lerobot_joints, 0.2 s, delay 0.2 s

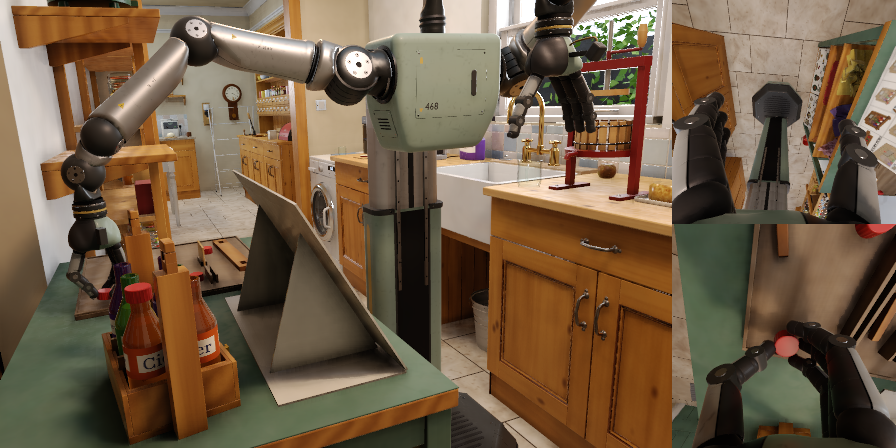R joints 22 109 -87 71 -30 35 -38, 120 -818 894, 1 0 -100, -36 93 0, 24, tips 0 -18 144, 23 12 147, 0 23 149, -23 11 147. L joints 128 3 -105 90 -77 38 -94, 483 -42 1175, 0 0 -100, 0 -100 0, 126, tips 0 76 145, 23 -74 147, 0 -74 147, -23 -74 147. Torso joints 779. Base. Camera 1169 -717 1227, -91 35 -23, 37 93 -5
{"right_j1.pos": 22.0, "right_j2.pos": 109.3, "right_j3.pos": -86.7, "right_j4.pos": 71.0, "right_j5.pos": -30.2, "right_j6.pos": 34.6, "right_j7.pos": -38.3, "right_grip.pos": 19, "right_thumb_x.pos": 0.0, "right_thumb_y.pos": -18.4, "right_thumb_z.pos": 143.9, "right_index_x.pos": 23.0, "right_index_y.pos": 12.0, "right_index_z.pos": 146.5, "right_middle_x.pos": 0.0, "right_middle_y.pos": 23.2, "right_middle_z.pos": 149.4, "right_ring_x.pos": -23.0, "right_ring_y.pos": 11.1, "right_ring_z.pos": 147.0, "left_j1.pos": 127.7, "left_j2.pos": 3.5, "left_j3.pos": -105.2, "left_j4.pos": 90.1, "left_j5.pos": -77.3, "left_j6.pos": 37.6, "left_j7.pos": -94.2, "left_grip.pos": 100, "left_thumb_x.pos": 0.0, "left_thumb_y.pos": 75.7, "left_thumb_z.pos": 144.9, "left_index_x.pos": 23.0, "left_index_y.pos": -74.1, "left_index_z.pos": 146.5, "left_middle_x.pos": 0.0, "left_middle_y.pos": -74.1, "left_middle_z.pos": 146.5, "left_ring_x.pos": -23.0, "left_ring_y.pos": -74.1, "left_ring_z.pos": 146.5, "t1.pos": 779.2, "forward.pos": 0.0, "left.pos": 0.0, "turn_left.pos": 0.0}

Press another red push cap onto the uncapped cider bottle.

{"right_j1.pos": 21.3, "right_j2.pos": 111.3, "right_j3.pos": -85.2, "right_j4.pos": 72.1, "right_j5.pos": -31.5, "right_j6.pos": 35.4, "right_j7.pos": -38.7, "right_grip.pos": 7, "right_thumb_x.pos": 0.0, "right_thumb_y.pos": -7.8, "right_thumb_z.pos": 139.9, "right_index_x.pos": 23.0, "right_index_y.pos": 12.3, "right_index_z.pos": 147.2, "right_middle_x.pos": 0.0, "right_middle_y.pos": 8.0, "right_middle_z.pos": 145.0, "right_ring_x.pos": -23.0, "right_ring_y.pos": 11.0, "right_ring_z.pos": 147.1, "left_j1.pos": 127.7, "left_j2.pos": 3.4, "left_j3.pos": -105.3, "left_j4.pos": 90.0, "left_j5.pos": -77.3, "left_j6.pos": 37.6, "left_j7.pos": -94.2, "left_grip.pos": 100, "left_thumb_x.pos": 0.0, "left_thumb_y.pos": 75.8, "left_thumb_z.pos": 144.9, "left_index_x.pos": 23.0, "left_index_y.pos": -74.1, "left_index_z.pos": 146.5, "left_middle_x.pos": 0.0, "left_middle_y.pos": -74.1, "left_middle_z.pos": 146.5, "left_ring_x.pos": -23.0, "left_ring_y.pos": -74.1, "left_ring_z.pos": 146.5, "t1.pos": 779.3, "forward.pos": 0.1, "left.pos": -0.1, "turn_left.pos": 0.0}
